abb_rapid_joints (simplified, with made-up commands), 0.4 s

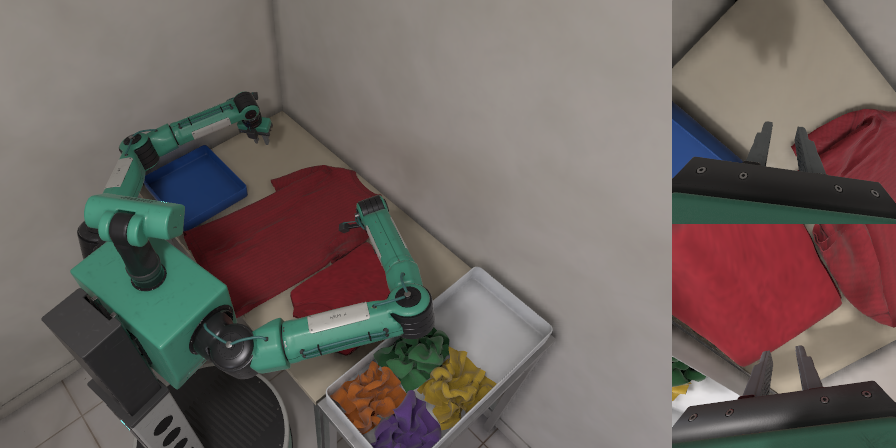R joints 106 44 -112 100 -91 76 -86, 635 -262 159, 15 -10 -98, 64 77 3, 30. L joints 77 41 -70 70 68 -85 50, 773 363 144, 26 5 -96, 40 -91 6, 30. Torso joints 629. Base. Camera -216 -762 1543, 48 38 -79, 62 -79 0
T_ROB_R: MoveAbsJ [105.8,44.2,-112.1,99.6,-91.4,76.5,-85.6], v10, fine, tool0;
T_ROB_R: g_MoveTo 30.2;
T_ROB_L: MoveAbsJ [77.3,41.3,-70.4,70.3,67.8,-84.7,50.5], v10, fine, tool0;
T_ROB_L: g_MoveTo 29.9;
Set_torso [629.1];
Set_base [0.0,0.0,0.0];

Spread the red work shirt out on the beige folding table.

T_ROB_R: MoveAbsJ [105.2,38.1,-112.6,97.1,-87.5,77.6,-67.8], v150, fine, tool0;
T_ROB_L: MoveAbsJ [76.3,39.1,-71.0,71.0,66.4,-88.2,62.2], v100, fine, tool0;
T_ROB_L: g_MoveTo 33.9;
Set_torso [625.2];
